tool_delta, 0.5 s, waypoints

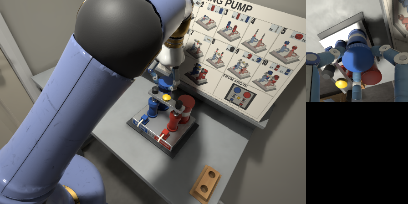R 81 412 494, 0 100 0, 100 0 -6, 53, tips 0 -32 146, 31 19 146, -30 17 146. Base. Camera 589, 6 73 68, 100 -8 0

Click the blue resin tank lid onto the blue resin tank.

R500500511500500500485t500514495i479488492m520491493
